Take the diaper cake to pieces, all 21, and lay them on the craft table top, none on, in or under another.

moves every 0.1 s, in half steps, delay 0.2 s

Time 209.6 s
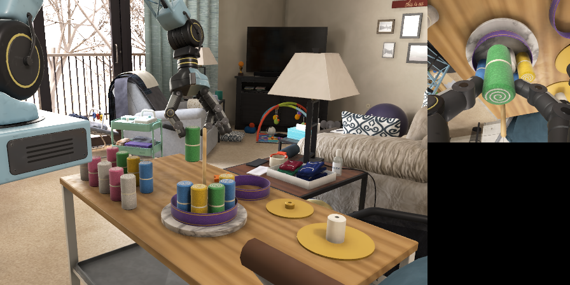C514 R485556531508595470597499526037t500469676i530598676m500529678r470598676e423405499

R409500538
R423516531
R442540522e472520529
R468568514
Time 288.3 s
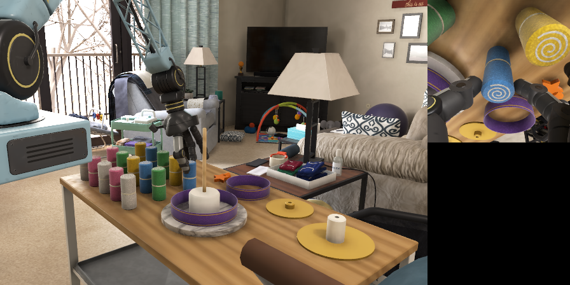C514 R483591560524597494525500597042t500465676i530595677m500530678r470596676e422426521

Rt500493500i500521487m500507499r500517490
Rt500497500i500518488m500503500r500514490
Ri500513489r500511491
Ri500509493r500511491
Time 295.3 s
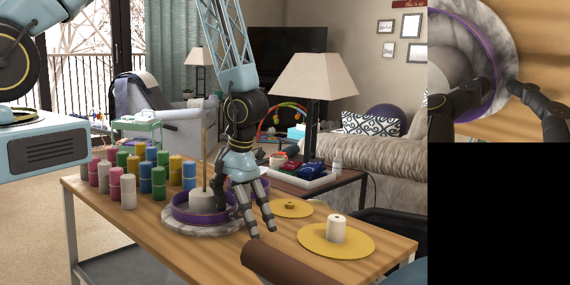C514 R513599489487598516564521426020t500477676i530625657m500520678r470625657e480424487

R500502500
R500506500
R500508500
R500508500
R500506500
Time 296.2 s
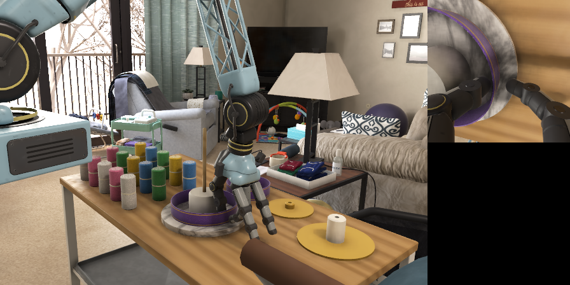C514 R513601489487598516564521426020t500477676i530625657m500520678r470625657e482425487

hold
hold
Rt500504500m500497500
Rt500506500m500495500
hold
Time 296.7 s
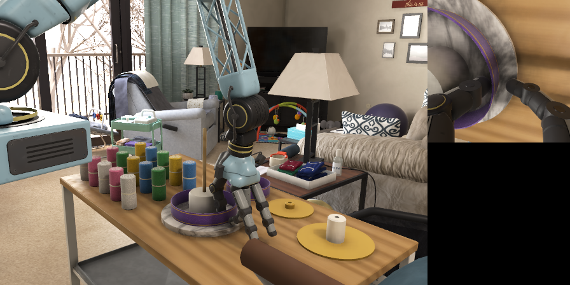C514 R513602489487598516564521426020t500477676i530625657m500520678r470625657e482426487

Rt500506500m500495500
Rt500506500m500495500
Rt500506500m500495500
Rt500506500m500495500
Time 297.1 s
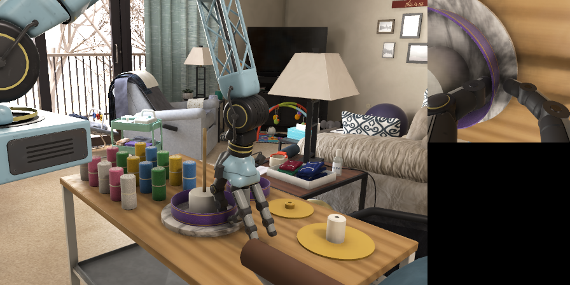C514 R513602489487598516564521426009t500483676i530625657m500515678r470625657e482426487

Rt500505500m500495500
Rt500503499m500497499r500499501
Rt500505497i500497503m500493496r500495504
Rt500507496i500493506m500489495r500493506
Ri500492506r500493506
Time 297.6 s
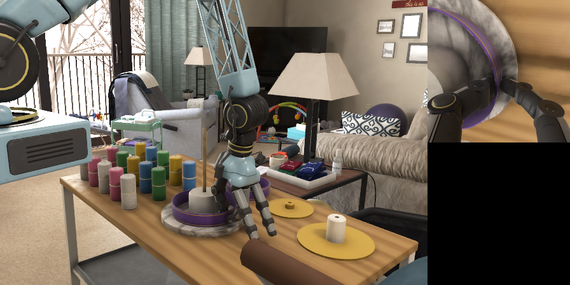C514 R513602489487598516564521426000t500488677i530625657m500511679r470625657e482426487

Rt500507497i500492506r500492506
Ri500492506r500492506
R500498500i500492505r500492506
R500496500i500492505m500489495r500492505
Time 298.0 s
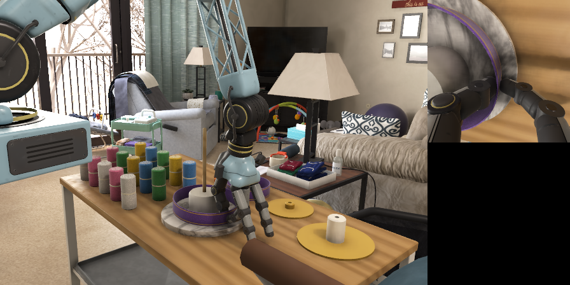C514 R513602489487598516564521426000t500489676i530616664m500510678r470617664e482426487

R500490500i500492505r500492505
R500486500i500492505r500493504
R499482502i500492505m500489496r500492504
R499482502i500492504
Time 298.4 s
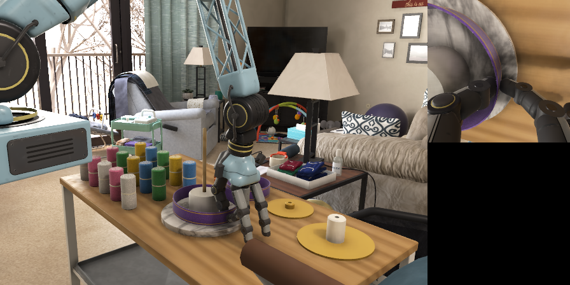C514 R513602489487598516564521426000t500489676i530607670m500510678r470607670e482426487

R500478500r500494503
R501474498r500494502
R501468498i500497501
R500468500
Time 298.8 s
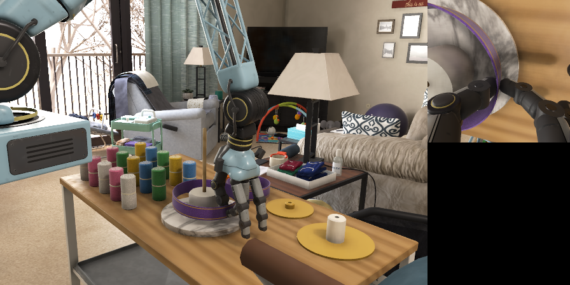C514 R513598489487598516564521426000t500489676i530598675m500510678r470599674e479423486

R499468502
R499468502
R500468500
R500468497
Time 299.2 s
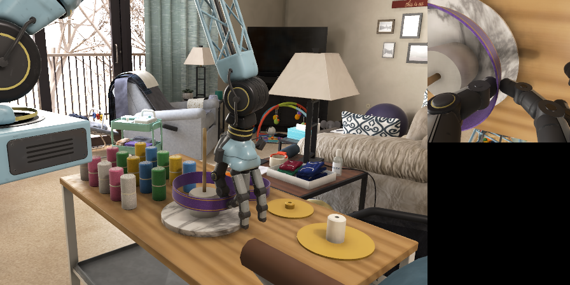C514 R513592489487598516564521426000t500489676i530595676m500510678r470594676e475418486

R501470498
R498476499
R500486500
hold
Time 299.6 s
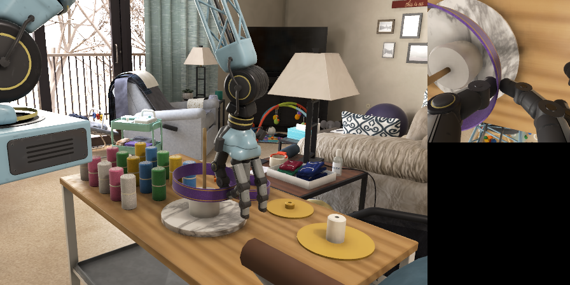C514 R513585489487598516564521426000t500489676i530595676m500510678r470594676e470414484

hold
R500500500
hold
R500494500
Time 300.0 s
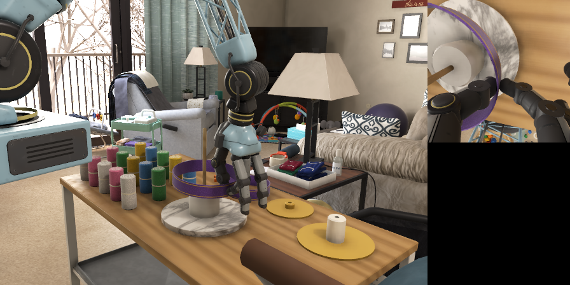C514 R513583489487598516564521426000t500489676i530595676m500510678r470594676e469413484

R500486500
R500474500
R498466499
R498454499
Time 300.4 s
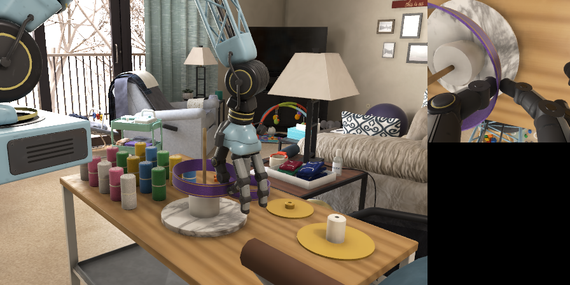C514 R513582489487598516564521426000t500489676i530595676m500510678r470594676e468412484

R500446500
R500434500
R500426503e446464486
R502418501
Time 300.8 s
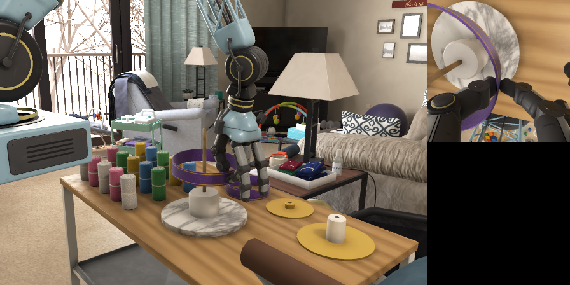C514 R513574488487598516564521426000t500489676i530595676m500510678r470594676e462407481

R503416502
R502414501
R500412500
R498412499
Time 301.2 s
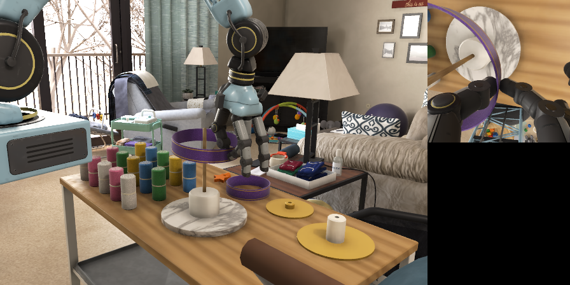C514 R513558489487598516564521426000t500489676i530595676m500510678r470594676e451399477

R500414497
R501422488499502502500
R505436476499506502500
R509456460499512502500
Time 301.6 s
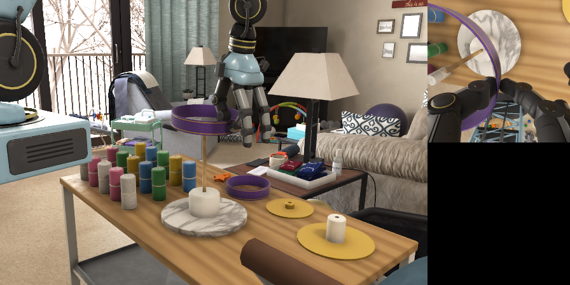C514 R513540489487598516564521426000t500489676i530595676m500510678r470594676e440391468

R515476442499518502500
R518492427497522500500
R520502421498524499500
R521506416498526499500
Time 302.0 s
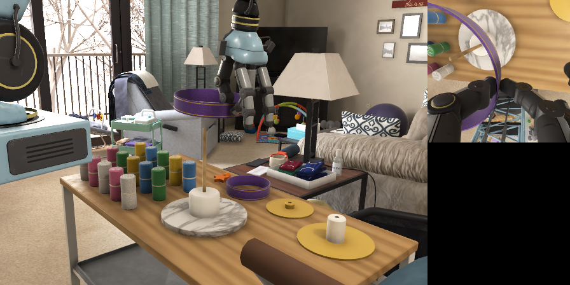C514 R514531483488598516559520422000t500489676i530595676m500510678r470594676e435387460

R521508416498526499500
R517514418496526499500e516504499
R513520423496524499500e521506505
R510532431496524499500e529510508
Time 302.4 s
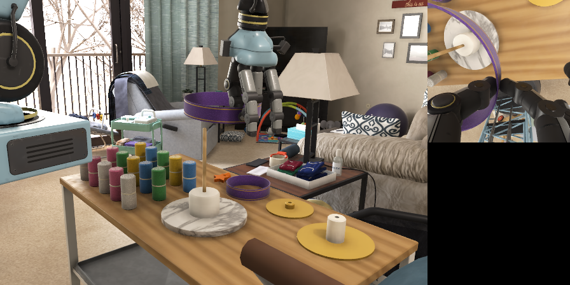C514 R519531465492598518543519412000t500489676i530595676m500510678r470594676e438387456

R508542437498524499500e536514511
R505556442498524499500t500506498m500488495e544520514
R503564448496524499500
R501568451496524499500
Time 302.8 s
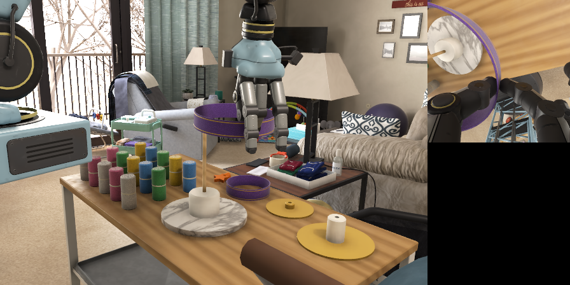C514 R521537450495598517528518405000t500489676i530595676m500510678r470594676e443389458

R501570451496522499500
R500570448497522498500
R501570447497524498500
R500570448498524499500
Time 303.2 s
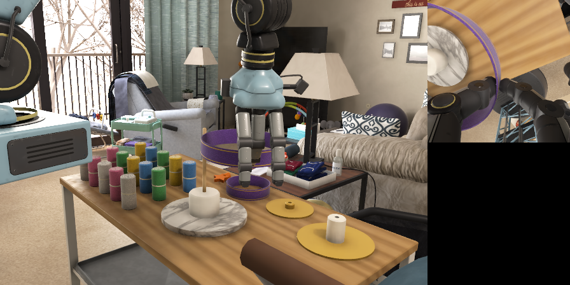C514 R522551440498599515512516402000t500488676i530595676m500510678r470594676e455394461

R502570450498522499500
R504572454497522500500
R502572460497520500500
R502574470498516499500
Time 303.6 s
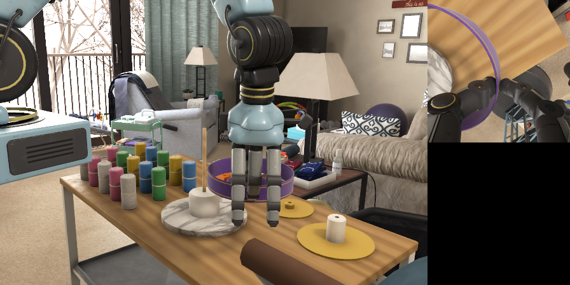C514 R522565430500599514496514401000t500488676i530595676m500510678r470594676e469402460

R502576477498510496500e568548485
R501578486498506499500
R501576496
R502570501
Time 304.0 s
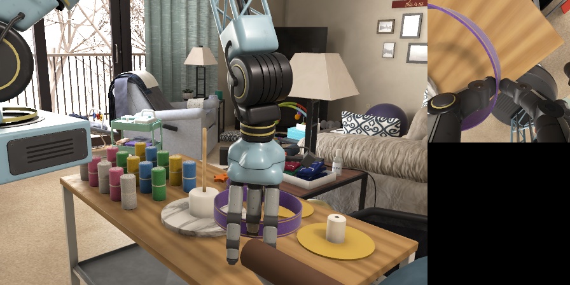C514 R523580423502599513485513402000t500488676i530595676m500510678r470594676e484411458

R500560500
R500550500
R498540499
R498530499
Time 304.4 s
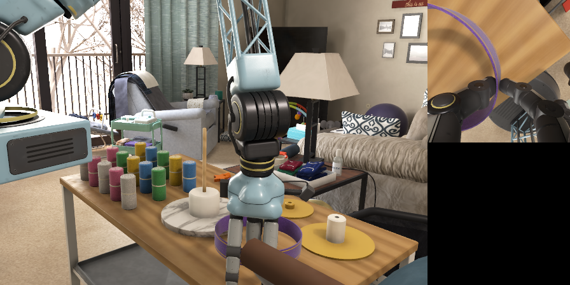C514 R523595423501599512484512402000t500488676i530595676m500510678r470594676e495421456

R498522499
R501514498
hold
hold
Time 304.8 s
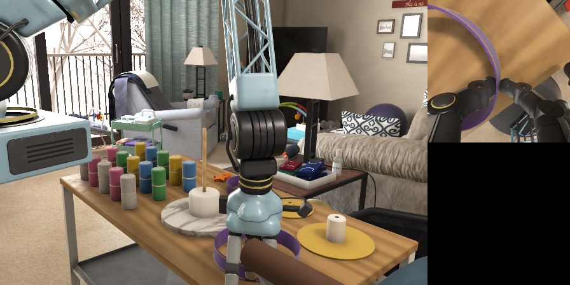C514 R523602422502599512484512402000t500488676i530595676m500510678r470594676e500426454

hold
hold
R500502500
R498504499
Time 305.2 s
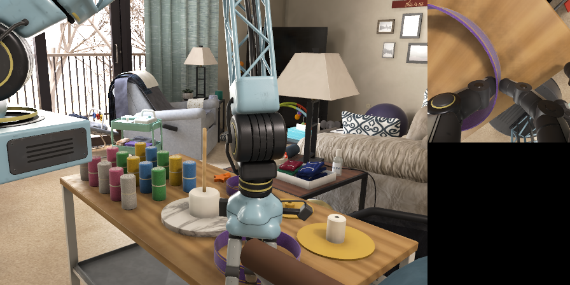C514 R523602422502599512484512402000t500488676i530595676m500510678r470594676e501427453

R498506499
R498506499
R500506500
R500506500
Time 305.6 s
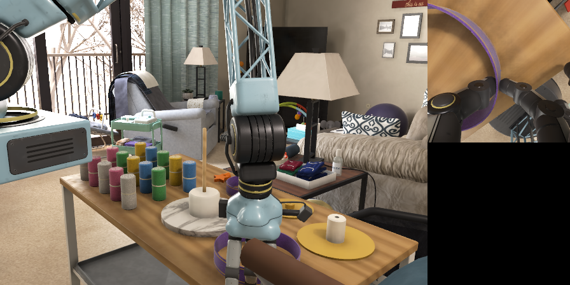C514 R523603422502599512484512402000t500488676i530595676m500510678r470594676e501428453

R500506500
R500506500
R500506500501500498500
R498506499
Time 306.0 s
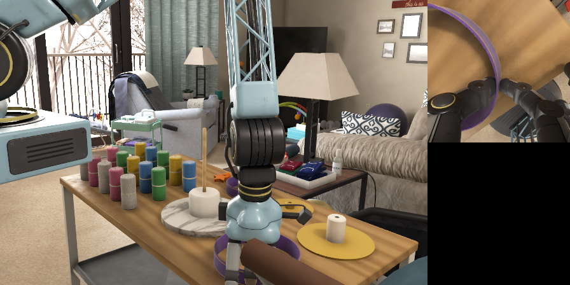C514 R523605422502599512484512402000t500488676i530595676m500510678r470594676e502429453

R498508499
R500508500
R502508501
R500506500
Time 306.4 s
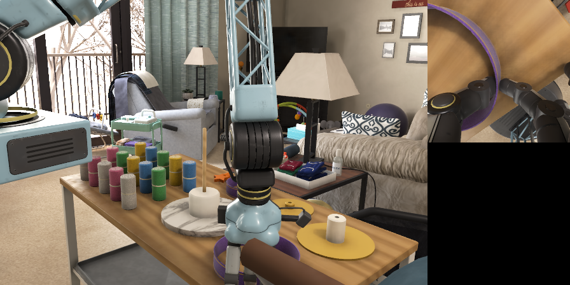C514 R522606422502599513484513402000t500488676i530595676m500510678r470594676e503430452

R500506500
R500500500
hold
hold
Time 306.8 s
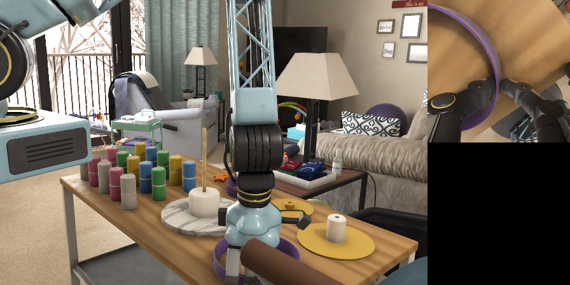C514 R523607422503599512484513402000t500488676i530595676m500510678r470594676e504431452

hold
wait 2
R499500502500500500500t500504499m500494498
Rt500501500m500499500
Rt500499500m500501500
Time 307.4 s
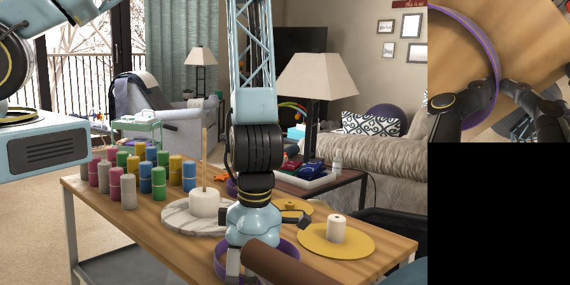C514 R523607422502599512484513402000t500488676i530595676m500510678r470594676e504430452

hold
Rt500499499m500501499
Rt500499500
Rt500494500i500504498m500505500r500504498
Rt500491499i500513493m500508500r500514493
Rt500489499i500520489m500510500r500522488
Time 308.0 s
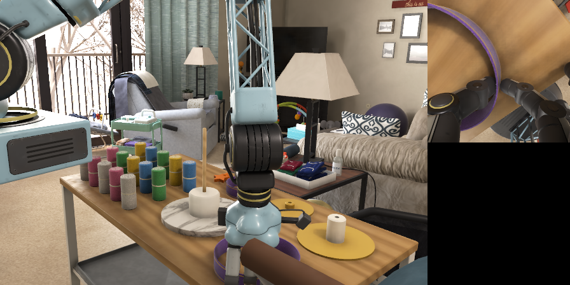C514 R523607422502599512484512402002t500486676i530595676m500512678r470594676e504430452

Ri500522486m500508500r500518489
Rt500495500i500517488r500514491
Ri500510492r500510492
Ri500506495r500508494
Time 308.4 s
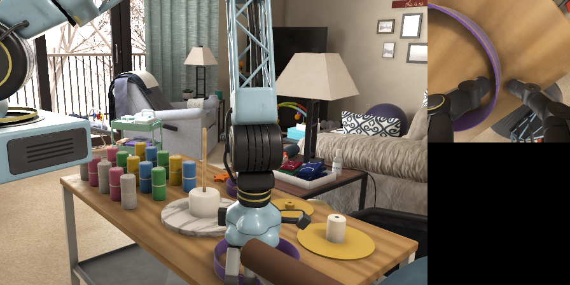C514 R523607422502599512484513402023t500476676i530616664m500522678r470615665e504430452

hold
Rr500505496
Rr500503497
hold
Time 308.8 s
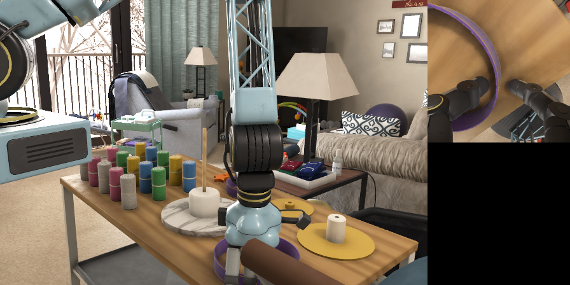C514 R523607422502599512484513402025t500475676i530624657m500523678r470622659e504430452

R500498500t500498500m500502500
R500490500t500497500m500503500
R498478499t500497500m500503500
R500462500
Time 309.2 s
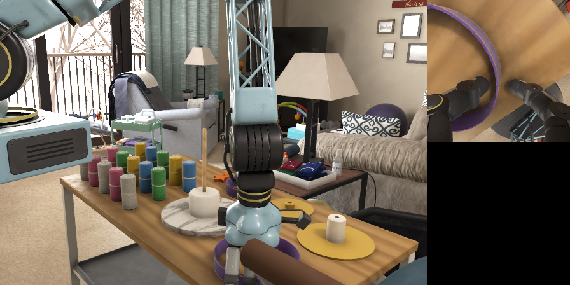C514 R523607422502599512484513402027t500474676i530624657m500524678r470625657e504430452

R503448500
R502432501
R498422503
R492414514499496502500
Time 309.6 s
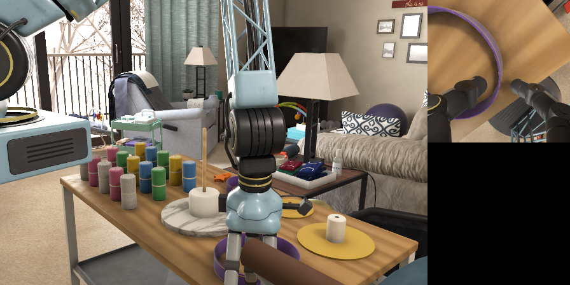C514 R523598422503599512484513402031t500472676i530624657m500526678r470625657e499425453

R491414530499492502500
R485418551497488500500
R476424567497486500500e404446554
R475430576496484502500e401452555
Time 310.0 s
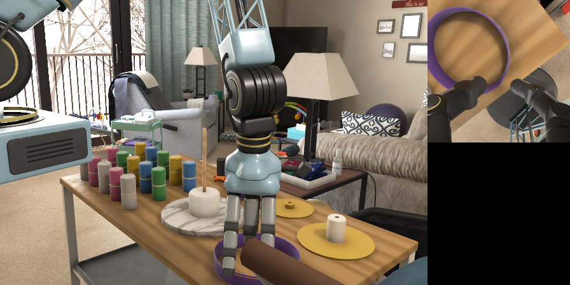C514 R522581426502599512487512402031t500472676i530624657m500526678r470625657e485412456

R476434581496484502500e403452536
R480434579494484501500e406446501
R478430578497484500500e409442476
R478430578497484500500e414446462
